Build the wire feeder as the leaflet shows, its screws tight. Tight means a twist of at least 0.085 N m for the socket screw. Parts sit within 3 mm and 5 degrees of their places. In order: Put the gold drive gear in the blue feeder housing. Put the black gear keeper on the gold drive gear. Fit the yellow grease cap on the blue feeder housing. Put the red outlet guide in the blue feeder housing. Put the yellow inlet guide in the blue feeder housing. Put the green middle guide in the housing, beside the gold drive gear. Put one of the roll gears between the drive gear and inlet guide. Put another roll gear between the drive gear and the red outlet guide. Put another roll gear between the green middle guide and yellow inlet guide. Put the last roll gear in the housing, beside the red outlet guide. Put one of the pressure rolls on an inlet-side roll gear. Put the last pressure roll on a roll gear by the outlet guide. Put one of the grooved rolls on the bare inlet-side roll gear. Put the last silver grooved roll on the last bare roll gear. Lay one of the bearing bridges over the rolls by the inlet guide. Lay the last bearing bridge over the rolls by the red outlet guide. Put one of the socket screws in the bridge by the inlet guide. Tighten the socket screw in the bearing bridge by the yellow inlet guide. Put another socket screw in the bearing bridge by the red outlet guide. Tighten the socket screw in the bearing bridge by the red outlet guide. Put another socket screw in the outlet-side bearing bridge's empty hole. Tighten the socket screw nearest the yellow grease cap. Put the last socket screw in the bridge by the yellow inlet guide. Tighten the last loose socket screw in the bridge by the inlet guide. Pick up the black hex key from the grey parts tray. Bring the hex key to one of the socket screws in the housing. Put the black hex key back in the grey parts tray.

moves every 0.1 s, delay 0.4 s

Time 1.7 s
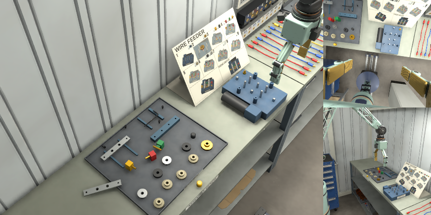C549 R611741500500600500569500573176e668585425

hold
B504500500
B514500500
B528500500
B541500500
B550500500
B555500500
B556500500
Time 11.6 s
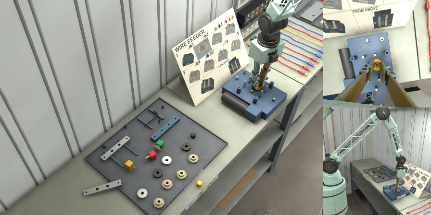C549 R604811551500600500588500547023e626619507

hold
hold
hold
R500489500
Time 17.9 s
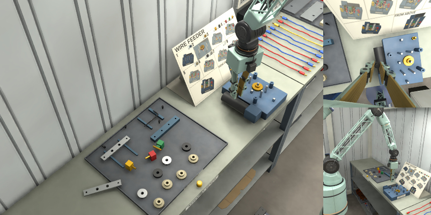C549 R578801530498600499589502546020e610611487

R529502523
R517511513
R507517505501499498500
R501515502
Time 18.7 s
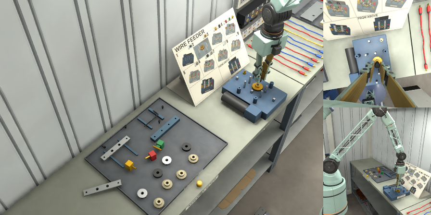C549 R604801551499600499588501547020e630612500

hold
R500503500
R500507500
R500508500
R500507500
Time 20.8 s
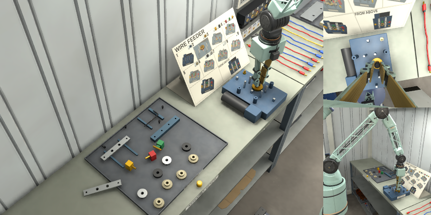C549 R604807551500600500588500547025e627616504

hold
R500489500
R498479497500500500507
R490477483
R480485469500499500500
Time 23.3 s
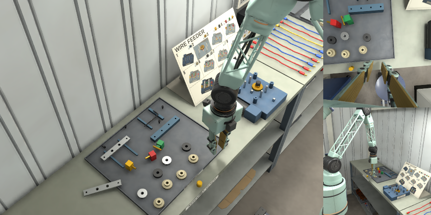C549 R546807457501600502582498556034e580609444

R483512473497499502500
R491516486
R496514495
R499508498
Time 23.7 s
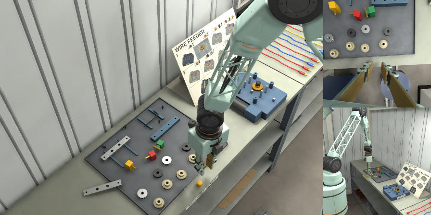C549 R533809436501600502581497559034e570612428

R500503500
hold
hold
R500509501500500500500
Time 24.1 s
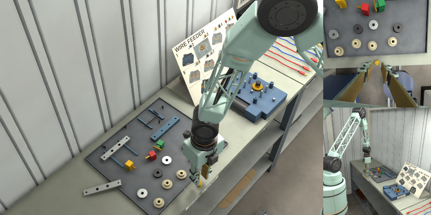C549 R529814431500600501580499559034e565617423

R500517501
R499520500
R501515500
R500509500
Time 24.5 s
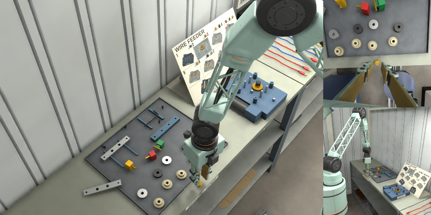C549 R529815431500600500580500559034e564617424

R500505500
hold
hold
hold
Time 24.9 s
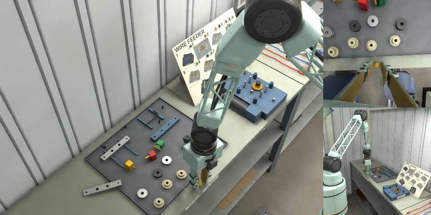C549 R530822431500600500580500559034e559623425

R500500500500500500466
hold
hold
hold
hold
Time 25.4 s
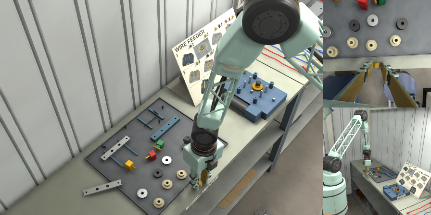C549 R529823431500600500580500559034e558624425

hold
hold
hold
R501489501
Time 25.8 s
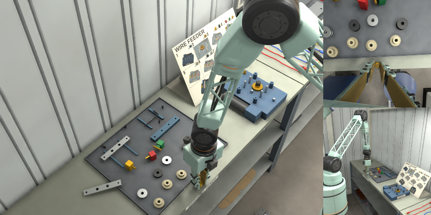C549 R529823431500600500580500559021e558624425

R502478505
R510476521
R517483538500501500500
R523488550499502499500
R526490554500502499500
R526493556501502499500
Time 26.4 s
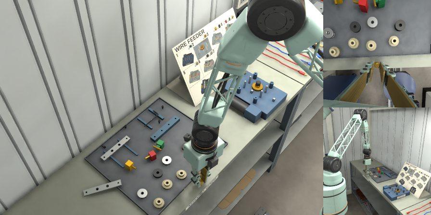C549 R530818432500600500580500559021e562620425

R526493556502502499500
R525492556
R526492556502502498500
R526492556
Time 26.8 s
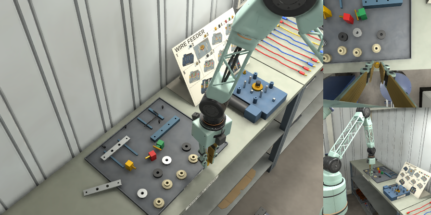C549 R539812452499600498581502558021e572615441

R526492556502502499500
R526492555
R526492556503502499500
R526492556
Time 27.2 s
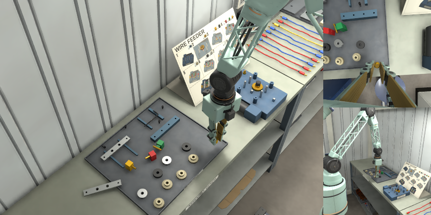C549 R549809476499600498583502556021e583612458

R526492556502502498500
R526492556502502498500
R525492556502502498500
R525492556502502499500
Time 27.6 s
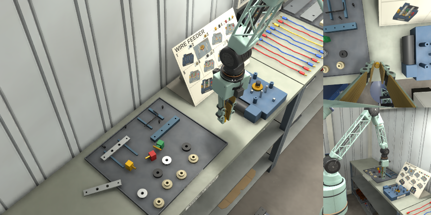C549 R559805497498600498584502554021e595611473

R526493557
R526493557503502499500
R526492556
R526492556502502498500
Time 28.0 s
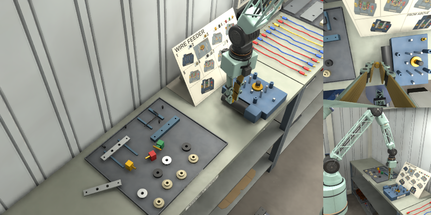C549 R569802522499600498585502552021e607612485

R526493555
R523496550502502499500
R519500542
R512509529
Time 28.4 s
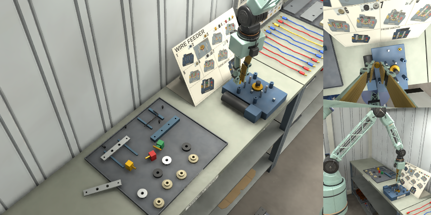C549 R581797549499600498587502549021e617614496

R507517516
R503522507
R501521502
R500515500
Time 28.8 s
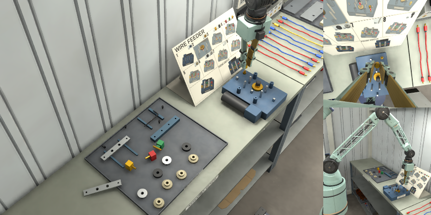C549 R591795571499600498588502547021e625619506

R500508500
hold
R499501500
hold
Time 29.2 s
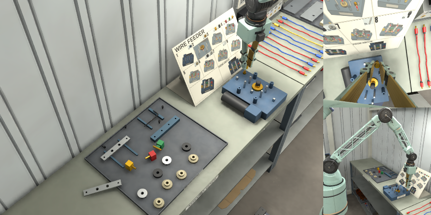C549 R593802575500600499588501547021e624625512

hold
R500503501
R500506501
R500508500
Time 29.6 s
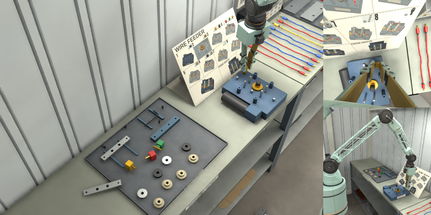C549 R593806575500600500588500547021e624626512

R500508499
R500507500
R500507500
R500507500
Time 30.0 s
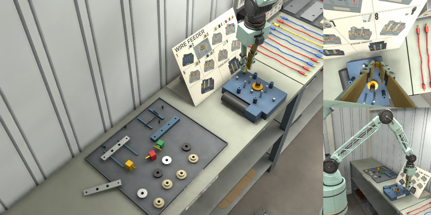C549 R593807576500600500588500547021e623627513

R500507500
R500507500
hold
hold
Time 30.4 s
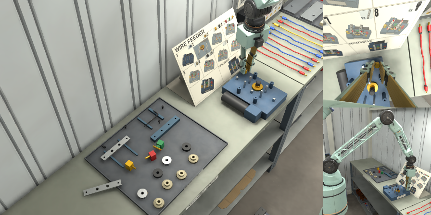C549 R593810575500600500588500547021e622629515

R500503500
R500499500
R500498500
hold
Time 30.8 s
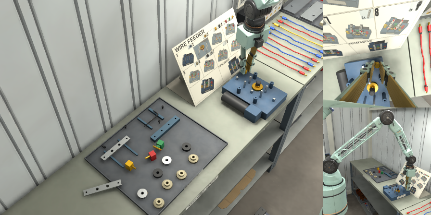C549 R593810575500600500588500547021e622629515

hold
R500499500500500500510
R500500500500500500506
hold
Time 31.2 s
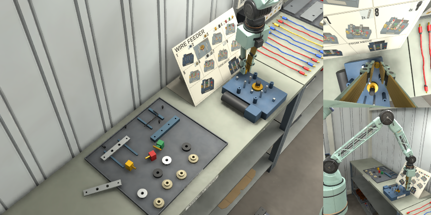C549 R593810575500600500588500547021e622629514

hold
hold
hold
hold
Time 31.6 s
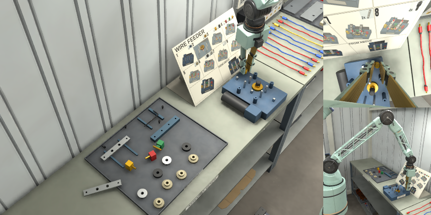C549 R593810575500600500588500547027e622629514

R500489500
R497479497500501500509
R485478484500506500500
R472486472500511500500
R462493462500514500500
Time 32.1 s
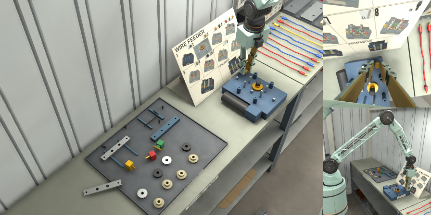C549 R593810575500600500588500547027e622629514

R458498458499516500500
R456502457499516500500
R456502457499516500500
R458501456499516500500
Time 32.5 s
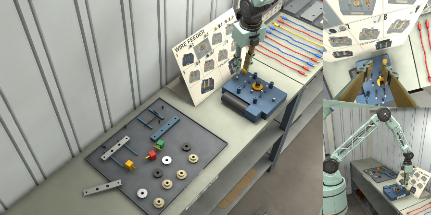C549 R584802567500600501593500536036e620622507

R457501457499516501500
R457502457498516502500
R457502457498517501500
R457501457498517501500
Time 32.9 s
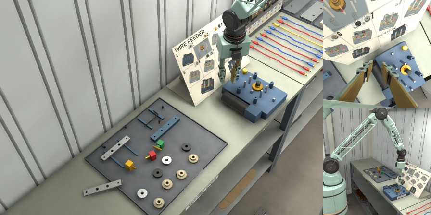C549 R566802548501600501599499512036e607620496

R456501457499516502500
R457502457499516502500
R457502457499516501500
R457502458498516501500
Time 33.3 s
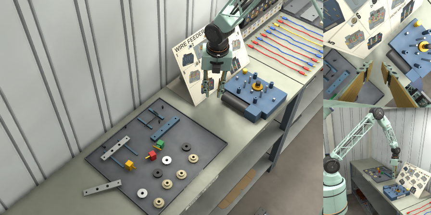C549 R547802528501600501599499486036e594619484

R457501457498516502500
R456501457499516502500
R456501457499516501500
R456502457499516501500
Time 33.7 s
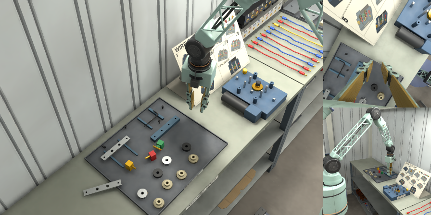C549 R528803509501600502592499462036e582620471

R457502457499516502500
R457501457499516502500
R458501458498516502500
R460502461498514502500
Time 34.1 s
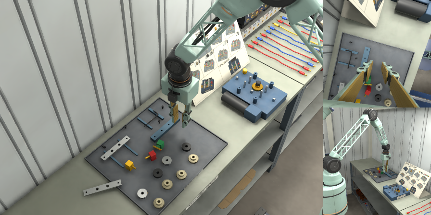C549 R510803490502600501580499440036e571623458

R466503467499512502500
R477510478499508502500
R488515489499504502500
R495513497
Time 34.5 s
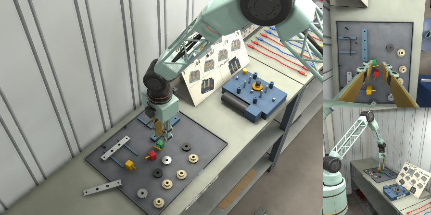C549 R491804471501600501562500422036e561627446

R499508499
R501503501499500501500
R501501501
hold
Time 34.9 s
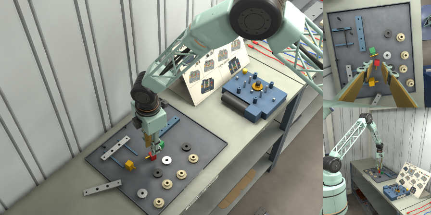C549 R483808462501600501553500415036e554632439

hold
hold
R500509501
R500517501
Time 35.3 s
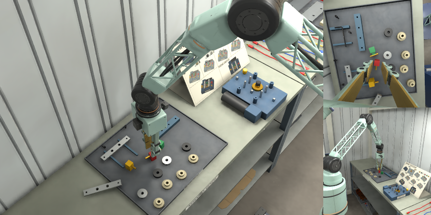C549 R483810462500600500553500415036e554633440

R500520501
R500517500
R500511500
R500505500
R501501500
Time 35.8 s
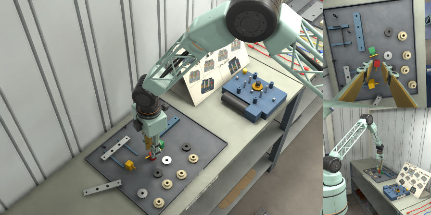C549 R483813462500600500553500415036e552636441

R500501500500500500464
hold
hold
hold
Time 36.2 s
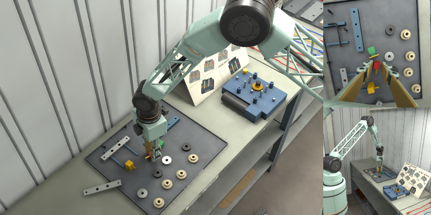C549 R483818462500600500553500415036e550639441

hold
hold
R500489500
R502477502500499500500
